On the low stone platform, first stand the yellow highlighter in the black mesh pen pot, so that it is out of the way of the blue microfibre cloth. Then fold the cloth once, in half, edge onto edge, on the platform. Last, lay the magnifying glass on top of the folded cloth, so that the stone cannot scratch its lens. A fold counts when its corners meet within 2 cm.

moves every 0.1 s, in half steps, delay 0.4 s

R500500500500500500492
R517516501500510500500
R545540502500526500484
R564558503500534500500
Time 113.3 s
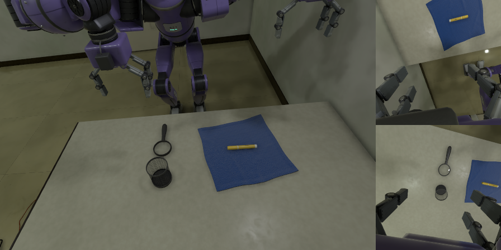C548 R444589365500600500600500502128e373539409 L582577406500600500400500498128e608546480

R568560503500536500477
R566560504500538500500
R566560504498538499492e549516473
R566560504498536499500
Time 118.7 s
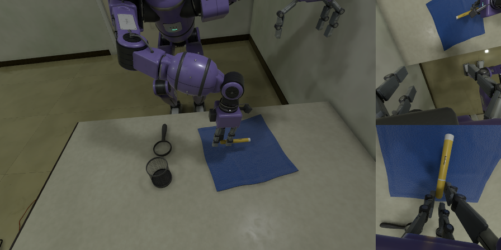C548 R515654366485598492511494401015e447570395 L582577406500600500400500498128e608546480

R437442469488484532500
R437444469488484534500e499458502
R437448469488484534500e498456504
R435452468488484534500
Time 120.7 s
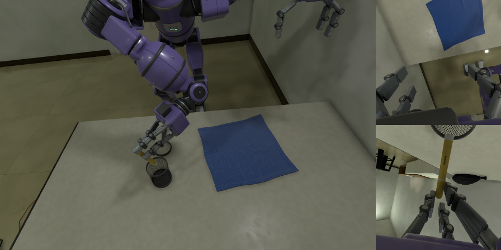C548 R452620334429531436567500426015e436545394 L582577406500600500400500498128e608546480

R502568516
R503554514
R503546512
R502540510
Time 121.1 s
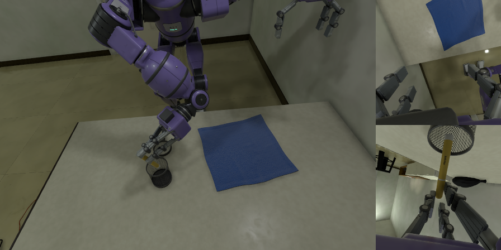C548 R452630336429531436567500426015e438552393 L582577406500600500400500498128e608546480

R502526505
hold
hold
hold
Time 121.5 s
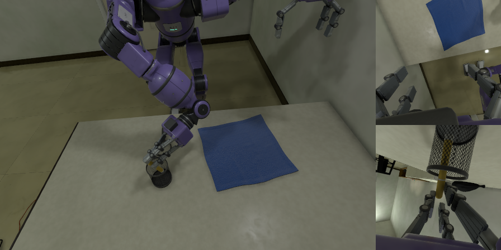C548 R453643339429531436567500426015e441562393 L582576406500600500400500498128e608546480

R498500499500500500513
hold
hold
hold
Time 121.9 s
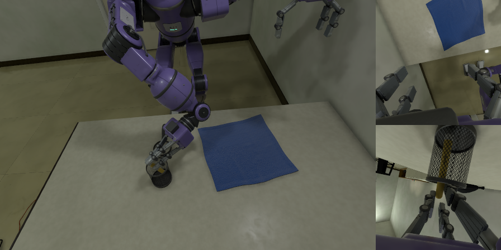C548 R453646340429531436567500426015e442565394 L582576406500600500400500498128e608546480

hold
hold
hold
hold
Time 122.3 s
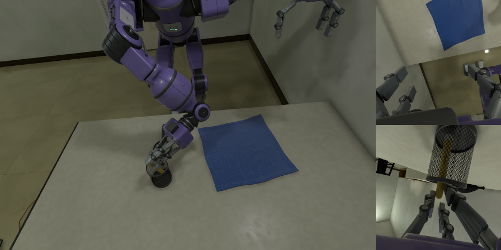C548 R453646340429531436567500426018e442564394 L582577406500600500400500498128e608546480

hold
R510474511
R525450524501500498500
R539446541505504489500
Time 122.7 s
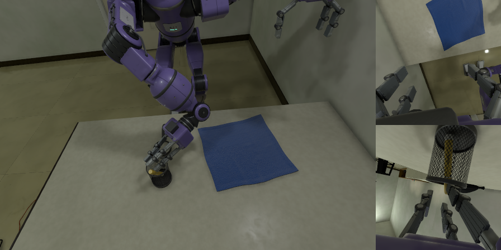C548 R453646340429531436567500426028e442564394 L582577406500600500400500498128e608546480

R546464555511510479500
R547484557514512473500
R545500558514512471500
R543512558515514470500
